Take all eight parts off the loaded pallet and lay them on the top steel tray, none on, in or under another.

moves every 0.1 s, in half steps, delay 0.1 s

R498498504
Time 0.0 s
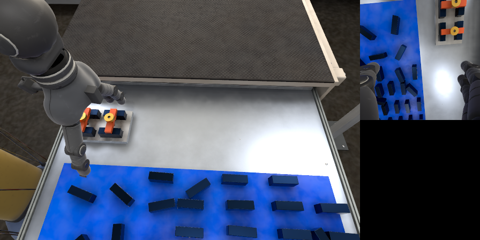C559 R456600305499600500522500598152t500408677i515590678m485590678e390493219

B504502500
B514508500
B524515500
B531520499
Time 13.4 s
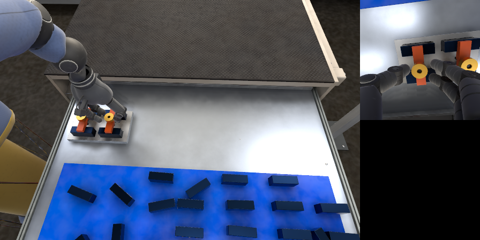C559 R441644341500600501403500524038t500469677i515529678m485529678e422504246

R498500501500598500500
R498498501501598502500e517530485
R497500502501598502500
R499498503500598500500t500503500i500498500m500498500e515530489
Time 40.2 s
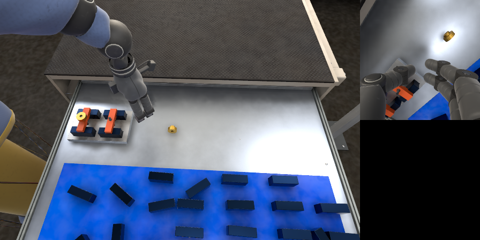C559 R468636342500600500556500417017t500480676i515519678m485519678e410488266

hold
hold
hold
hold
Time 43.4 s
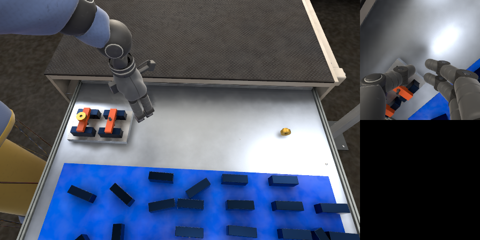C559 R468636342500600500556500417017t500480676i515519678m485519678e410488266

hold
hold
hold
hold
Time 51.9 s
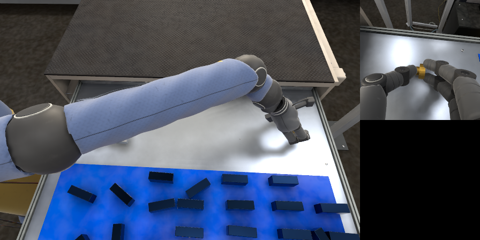C559 R600658331565576498497500400010t500483675i515515677m485517677e443577291

R467452499514514504500t500513495i500497500m500484494
R452452498526528505500t500513495i500502502m500482493
R436464501533534509500
R425476502534534510500t500513494i500501501m500480492
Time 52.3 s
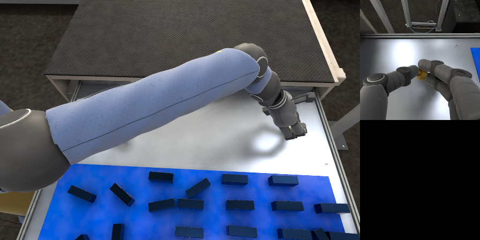C559 R594649332564577498486509401003t500487674i515506674m485518678e444566279

R419490503535534512500
R417500504535536512500t500490505i500507503m500508504
R416504507537536511500t500489506m500509505
R416506507536536509500
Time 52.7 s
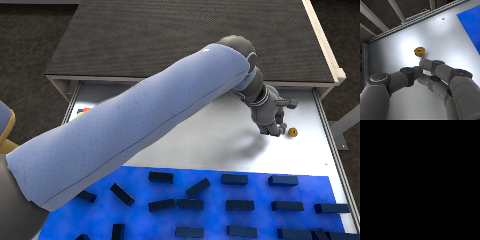C559 R579646332560580502463529412000t500494671i515508675m485505673e445561259

R417508504535536512500
R439506506527526510500
R474502503
hold
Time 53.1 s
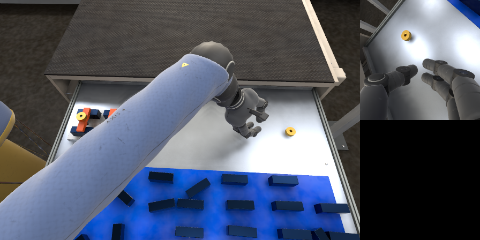C559 R562647333556583507440546434007t500484677i515514678m485514678e444564243

R498502504
hold
hold
R505496501489484497500t500497500i500504500m500504500
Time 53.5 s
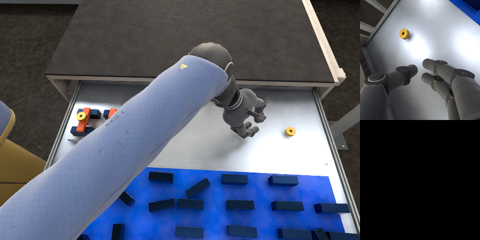C559 R560648334555583508438547437008t500484677i515514678m485514678e444565243

R514496501479466496500t500488500i500512500m500512500
R522496501476460495500t500482500i500519500m500519500
R528496500475462494500
R533496497475462494500
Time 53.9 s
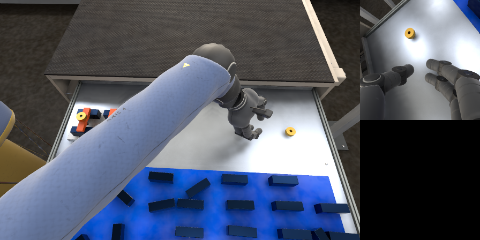C559 R563648333555583509451541423022t500477677i515521678m485521678e444562245

R536496498476460495500
R540494497476462495500
R545496497475462494500
R546496499475462494500
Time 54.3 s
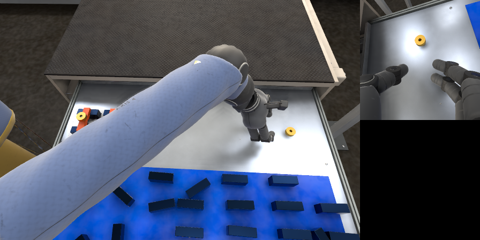C559 R572647332555583510481524405046t500465677i515534678m485533678e444559252

R545496497475462494500
R542494496475460494500
R536494498476462495500
R531494501475462494500
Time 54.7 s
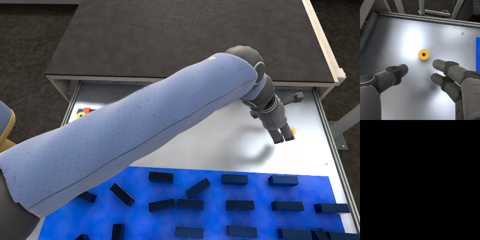C559 R582647331555583511511506401046t500465677i515534678m485534678e444558262

R525496499475462494500
R520496498475462494500
R513496499478464494500
R506496499486478496500
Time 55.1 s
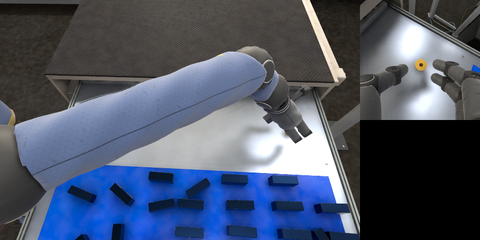C559 R589647331554583513540488409046t500465677i515534678m485534678e444558271

R500498500
hold
hold
hold
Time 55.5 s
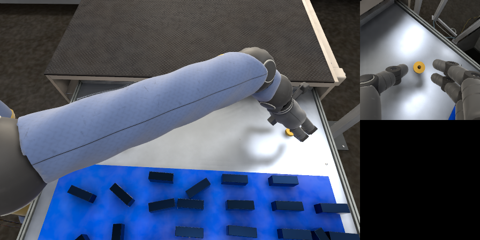C559 R590647331554583513548482414046t500465677i515534678m485534678e444557273

hold
hold
R494498501
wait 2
R498496501
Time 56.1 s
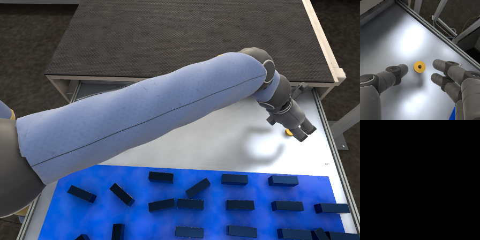C559 R589647331554583513548482414046t500465677i515534678m485534678e444557272

hold
R501508502t500501500m500499500
R511526503t500506498i500496499m500496499
R517540506t500504500i500497500m500497500
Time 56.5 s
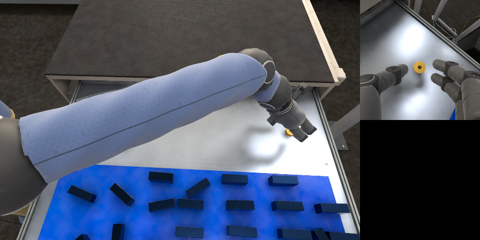C559 R590649331554583513548482414045t500466677i515534678m485533678e444558273

R520542507t500505499i500497499m500497499
R516536504t500511497i500492498m500491498
R508524502t500501500i500499500m500499500
R504512502t500496501i500500501m500501501
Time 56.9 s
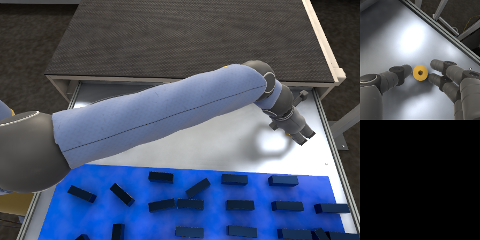C559 R595658332554583513548482414029t500475674i515527676m485527677e444569282

Rt500493502
Ri500501501
Rt500502501i500497500m500497500
Rt500503501i500491500m500496500
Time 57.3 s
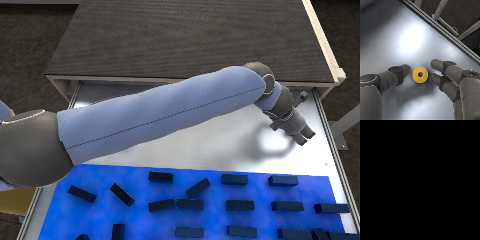C559 R596659333554583513548482414036t500471676i515529678m485529678e444572284

Rt500503501i500496500m500496500
Rt500504500i500496500m500496500
Rt500502500i500500501m500501500
Rt500504498i500497499m500497499
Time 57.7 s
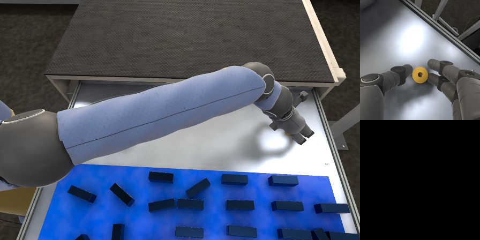C559 R596659333554583513548482414027t500475677i515524678m485525678e444572284

Rt500510496i500492497m500492497
Rt500517493i500487495m500486495
R495498499t500510496i500493497m500490497
Rt500503500i500501501m500493499
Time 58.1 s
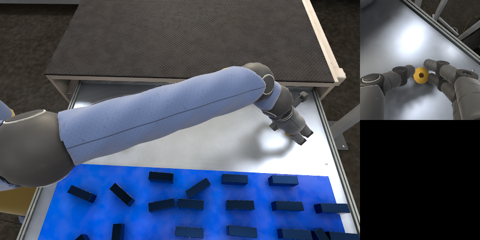C559 R596659333554583513548482414017t500480674i515514674m485526677e444573284

Rt500501500m500492498
Rt500503500i500502502m500491498
Rt500506499m500491498
Ri500499500
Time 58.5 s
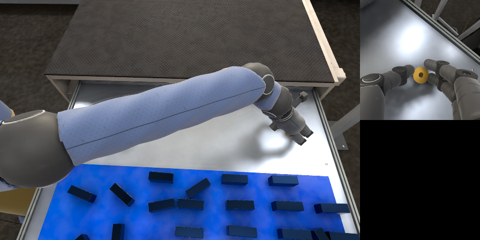C559 R596659333554583513548482414020t500478676i515516676m485525678e444572284

Rm500491498
R493490500i500499500m500490498
R488476500
R475466501500504500500t500505498m500491498
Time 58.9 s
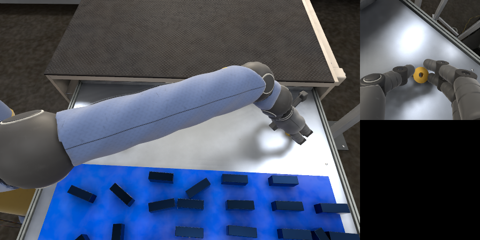C559 R595659333554583513548482414019t500479676i515516676m485525678e444572284

R452464505500510500500
R428472512500514500500i500501500
R414484515500514500500
R409494518501514502500t500506498i500499500m500491497
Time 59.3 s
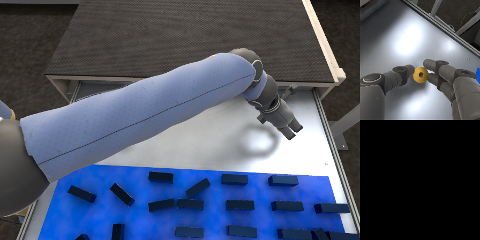C559 R586652334556583509542481411019t500478676i515515676m485525678e444558272

R406500518501514502500t500508498m500490497
R406502518499514503500t500509497i500497499m500489496
R407502519499514503500t500510497i500497499m500488497
R405502520499514503500t500509497
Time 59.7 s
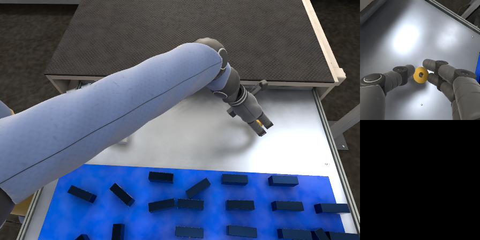C559 R564652338557582503531481407018t500479676i515514676m485525678e442548262

R405502520499514503500t500508497i500499500m500489497
R407500519499514503500t500506498i500501501m500489497
R409502518499514503500t500505498i500502501m500490497
R412502519499516503500t500504499i500503501m500491498
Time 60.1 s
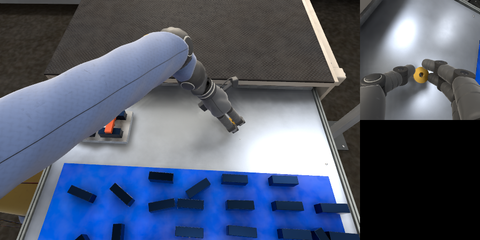C559 R543652341557582497522482404018t500479676i515513676m485526679e440542259

R418502518499516503500t500503499m500492498
R428500516499514503500
R444500512499514503500t500503499i500502501
R463500508499512503500
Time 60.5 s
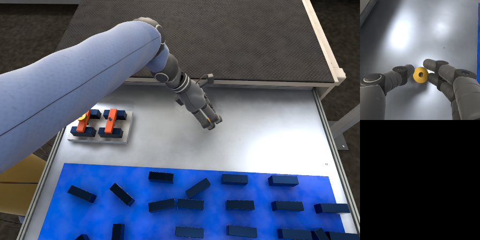C559 R527653344556583491512482402020t500478677i515515677m485525679e439539260

Rt500504499i500501500
R496500505
hold
hold
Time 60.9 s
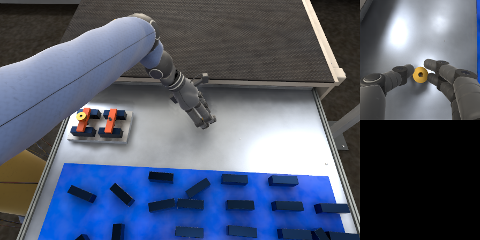C559 R524653345555583489508482402021t500478677i515516677m485525679e439539263

hold
hold
hold
R500496500
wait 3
